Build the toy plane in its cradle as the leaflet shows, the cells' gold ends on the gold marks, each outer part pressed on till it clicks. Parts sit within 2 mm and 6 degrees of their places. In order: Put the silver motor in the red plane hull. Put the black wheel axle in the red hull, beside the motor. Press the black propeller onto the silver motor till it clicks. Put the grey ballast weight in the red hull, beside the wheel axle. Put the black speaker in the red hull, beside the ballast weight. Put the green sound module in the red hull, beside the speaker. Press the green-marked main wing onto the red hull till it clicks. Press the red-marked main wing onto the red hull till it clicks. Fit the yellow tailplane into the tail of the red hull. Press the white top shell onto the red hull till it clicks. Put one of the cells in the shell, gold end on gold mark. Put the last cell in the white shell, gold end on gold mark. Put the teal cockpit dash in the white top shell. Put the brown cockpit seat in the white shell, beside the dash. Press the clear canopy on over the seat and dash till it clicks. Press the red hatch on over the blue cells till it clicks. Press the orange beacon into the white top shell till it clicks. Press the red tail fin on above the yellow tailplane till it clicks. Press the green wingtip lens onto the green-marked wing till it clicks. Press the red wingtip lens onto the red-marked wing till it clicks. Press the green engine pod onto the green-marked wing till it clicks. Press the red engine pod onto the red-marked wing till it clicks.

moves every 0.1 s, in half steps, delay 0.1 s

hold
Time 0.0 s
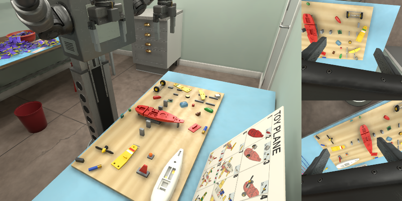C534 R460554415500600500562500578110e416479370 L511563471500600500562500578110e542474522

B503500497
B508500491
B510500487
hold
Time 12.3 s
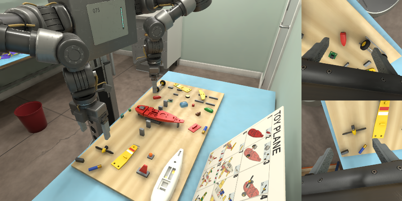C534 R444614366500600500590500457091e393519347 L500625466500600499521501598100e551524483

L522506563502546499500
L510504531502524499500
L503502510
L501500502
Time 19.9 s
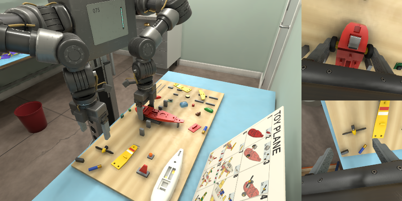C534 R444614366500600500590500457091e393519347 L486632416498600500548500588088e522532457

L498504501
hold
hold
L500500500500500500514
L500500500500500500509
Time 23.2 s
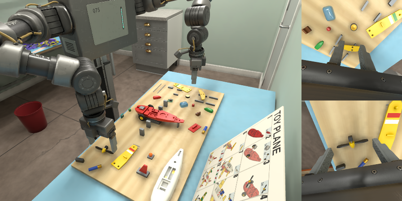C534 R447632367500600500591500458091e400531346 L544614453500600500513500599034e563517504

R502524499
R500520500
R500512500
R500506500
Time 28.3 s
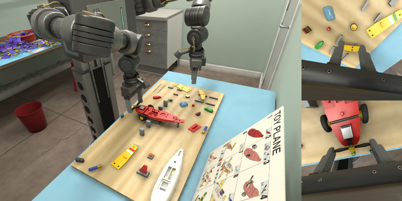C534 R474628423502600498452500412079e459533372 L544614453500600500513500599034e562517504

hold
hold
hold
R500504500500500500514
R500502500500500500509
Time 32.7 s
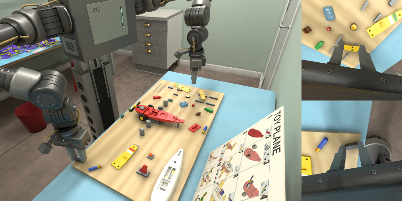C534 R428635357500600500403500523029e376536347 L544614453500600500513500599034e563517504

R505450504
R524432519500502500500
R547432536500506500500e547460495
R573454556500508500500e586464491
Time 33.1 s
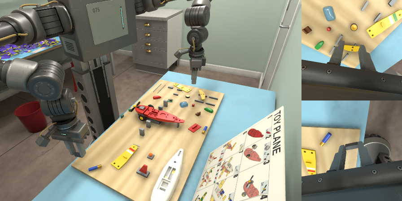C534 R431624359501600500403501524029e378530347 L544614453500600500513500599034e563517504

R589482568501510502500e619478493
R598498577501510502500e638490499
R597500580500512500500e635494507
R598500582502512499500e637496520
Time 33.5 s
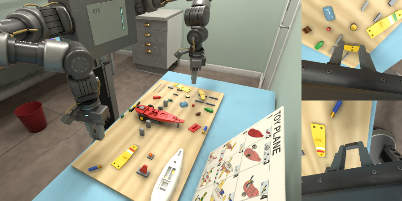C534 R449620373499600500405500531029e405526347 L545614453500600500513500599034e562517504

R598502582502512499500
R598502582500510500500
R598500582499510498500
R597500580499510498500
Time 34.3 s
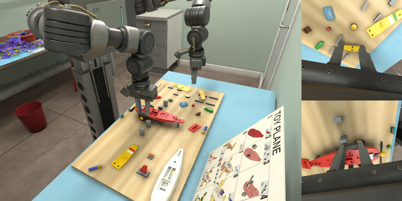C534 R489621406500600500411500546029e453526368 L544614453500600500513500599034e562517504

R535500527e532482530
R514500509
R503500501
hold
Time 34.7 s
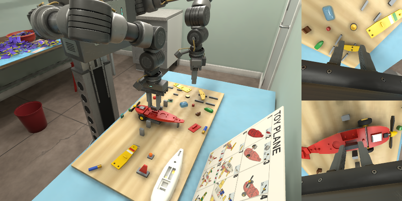C534 R495621411500600500412500548029e458524372 L544614453500600500513500599034e562517504

hold
R500504500500502500500
R502508499502502499500
R501512497
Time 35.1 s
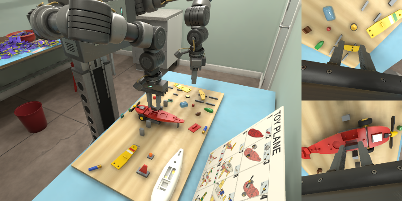C534 R495621411500600500413500548029e458525372 L545614453500600500513500599034e562517504

R499512498
hold
hold
hold
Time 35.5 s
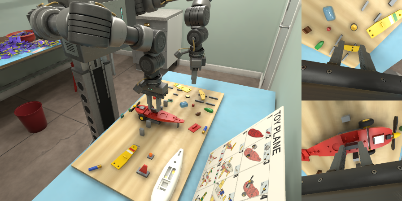C534 R496623411501600501413500549029e458527371 L544614453500600500513500599034e562517504

R500500500
hold
hold
R501500502499500503500
R501502502
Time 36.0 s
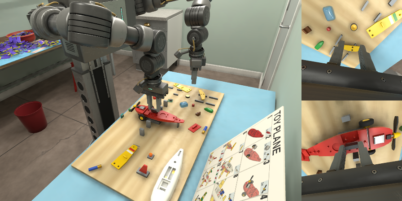C534 R496624411500600500413500549029e458527372 L544614453500600500513500599034e562517504

R500504500
R498506501
R498506501
R500506500
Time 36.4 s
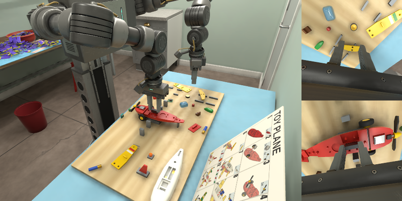C534 R496625411499600500413499549029e459527372 L544614453500600500513500599034e562517504

R500506500
R500506500
R500504500
R500504500
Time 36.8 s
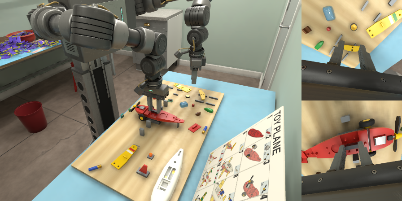C534 R496626411499600500413499549029e459528372 L544614453500600500513500599034e562517504

R500506500
R500506500
R500504500
R498502501
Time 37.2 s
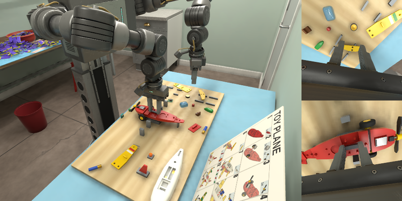C534 R496627411499600500413499549029e459529372 L544614453500600500513500599034e562517504

hold
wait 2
R500502500500498500514
R500502500500498500505
hold
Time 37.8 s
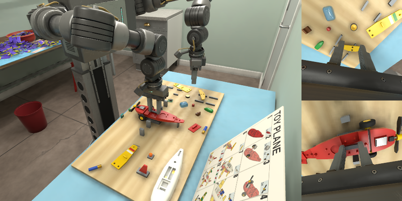C534 R496627411500600500412500548030e459529372 L544614453500600500513500599034e562517504

R498500501
hold
hold
R500490500 L498498501500496500500
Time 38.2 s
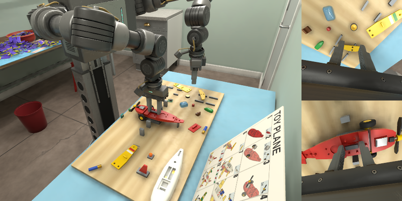C534 R495627411500600500412500548034e459529372 L544614453500600500513500599034e562517504

R501472497 L498500501500488500500
R497452490500508500500 L494504501500466500500
R490432476500522500500 L490510503500436500500e504512498
R476436451500542500480 L486526503500414500500e503524494
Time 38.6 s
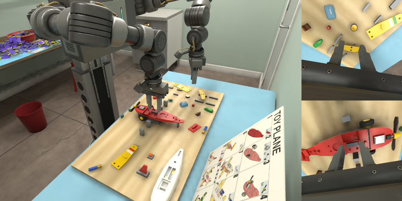C534 R495620410500600500414500551034e456523370 L544615453500600500496500600034e563518504

R460464426502564499500 L485548501500402500500
R448492407502580499500 L482566500500400500500
R448502398500586500500 L485568497500404500500
R449502400501586502500e418492457 L488556499500424500500
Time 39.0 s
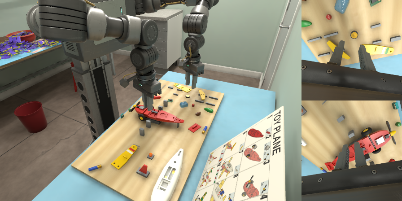C534 R487613394501600500448500585014e439521359 L540625453500600500433500574034e564530502

R449500405501586502500e420482465 L493536504500450500500
R451498404498588501500e422488469 L496518505499474498500
R453498403498588501500e423502471
R453500403500584500500e425508474
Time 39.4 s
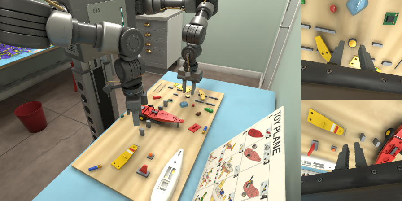C534 R477613373500600500509500600014e423520352 L539632454500600500413500549034e563535501

R453502407500580500500e430512479
R460502426498566501500e447510485
R476500454498542501500e468506492
R490498481500520500500e485500497
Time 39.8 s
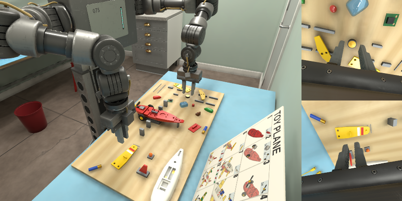C534 R468614356500600500558500582014e411522349 L539632453501600500413500549034e563535501

R496500493
hold
R500500500
hold
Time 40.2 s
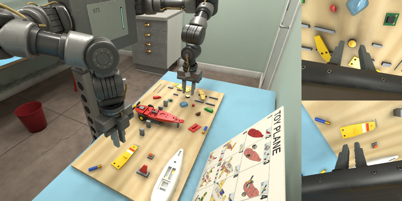C534 R467614354500600500562499579014e411522348 L539632453500600500413500549034e563535501

L500504500
L499508503499498503500
L499514503
L498518501
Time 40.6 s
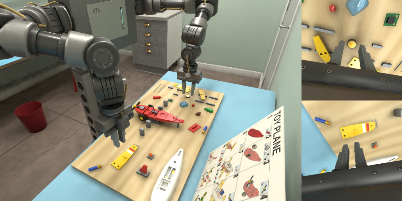C534 R467614354500600500562499579014e411522348 L539633454499600500413500548034e564536502

L497518499
L499512498
L500506500
hold
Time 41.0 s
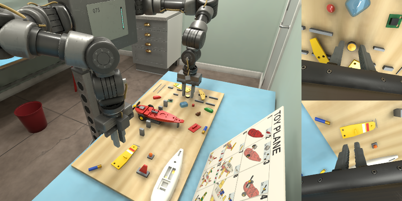C534 R467614354500600500562499579014e411522348 L539636454499600500412499548034e564538501

hold
L500500500500500500480
hold
hold
hold
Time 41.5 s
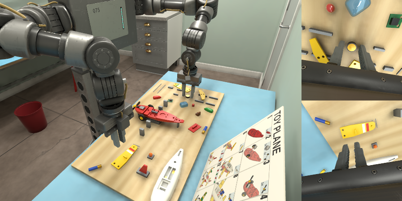C534 R467614354500600500562500579014e411522348 L539636454499600500412499548023e564538501

hold
hold
hold
L500500500500500500490
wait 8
L500490500
L498478496500498500500
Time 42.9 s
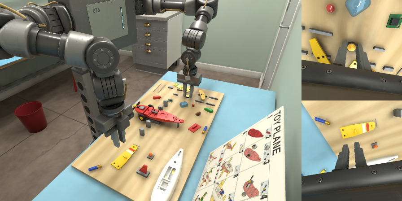C534 R467614354500600500562500579014e411522348 L539636454499600500413499548021e564538501

L488454482500486500500
L472438460500470500500
L449442430500446500500e462458432
L430458403502424499500e437460400
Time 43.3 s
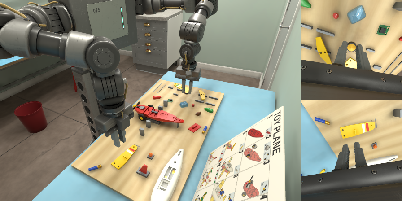C534 R467613355500600500562500579014e411522348 L534625446499600499404499529021e560531495

L417478388502412499500e426486390
L412492386500408500500e412498390
L413502388499410498500e407510398
L417502390499412498500e400508406
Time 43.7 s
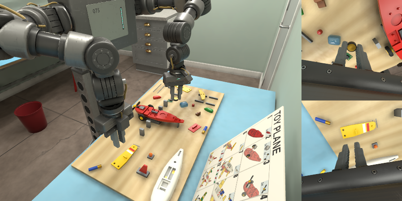C534 R467614354500600500562499579014e411521348 L516622422500600500406500465021e542529471

L429502409498424501500e409508426
L446502429497440499500e426506446
L469502460497466499500
L488504486
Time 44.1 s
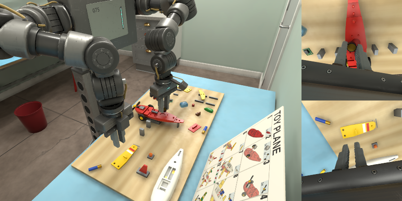C534 R467614354500600500562499579014e411521348 L504623407500600500430500429021e526531459

L501502497
L503500501500500500500
hold
hold
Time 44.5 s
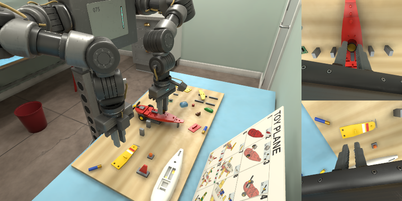C534 R467614354500600500562500579014e411521348 L504623406500600499430500428021e526531459

L498504501
L498508501
L500510500
L500510500
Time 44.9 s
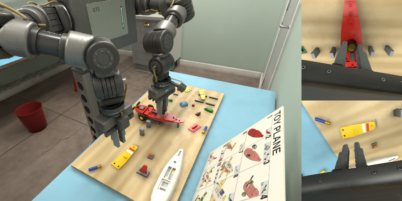C534 R467614354500600500562500579014e411521348 L504625406500600499430500428021e526532459

hold
hold
hold
L503500501
hold
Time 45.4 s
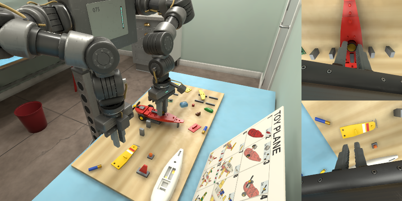C534 R467614354500600500562499579014e411521348 L504625406500600499430500428021e526533459

hold
L503502501
L503504501498500501500
L501504502
L500504500
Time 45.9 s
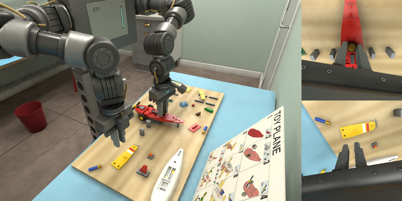C534 R467614354500600500562499579014e411521348 L504626406500600499430499428021e526533459

L500504500
L500504500
L500506500
hold
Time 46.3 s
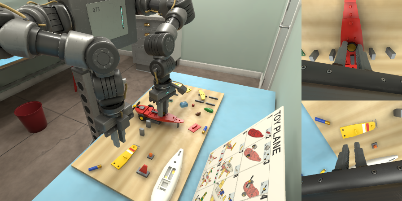C534 R467614354500600500562499579014e411521348 L504627406500600499430499428021e526534459

hold
hold
hold
L500500500499500498514
L500502500500500500508
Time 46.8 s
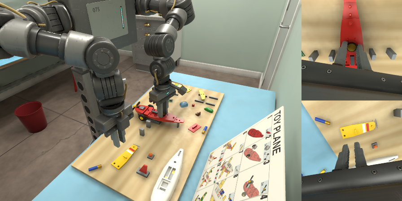C534 R467614354500600500562499579014e411521348 L504627406500600499430499428021e526534459

hold
hold
L501496502
L501490502
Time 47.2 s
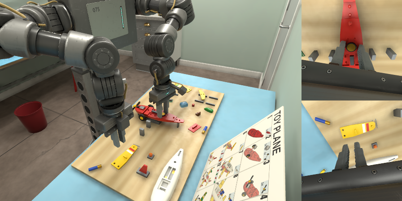C534 R467614354500600500562499579014e411521348 L504627406500600499430499428029e526534459

L501484502
L500480500
L503484510500496500500
L507492530500490500500
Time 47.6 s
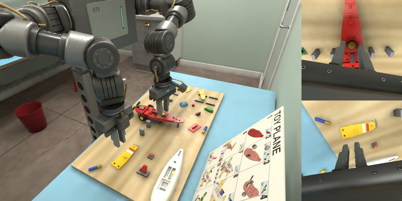C534 R467614354500600500562499579014e411521348 L505624407500600499431499428029e527532460

L518500563500478500493
L529500598502468499500e573482556
L539500620502462499500e587480574
L543498631503458501500e589492586
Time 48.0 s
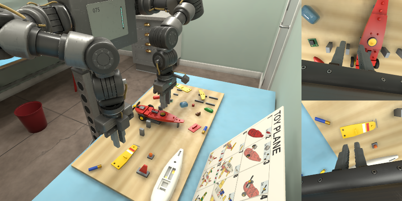C534 R467614354500600500562499579014e411522348 L510624425501600499447499415022e541530471

L540510622503460501500e577510581
L533530600503468501500e559526568
L522540567503478501500e534530543
L511540533
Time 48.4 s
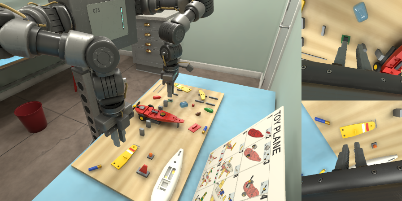C534 R467614355500600500562500579014e411522348 L517629446501600500468500405022e554534485

L504526507
L500512500500500500500
hold
hold
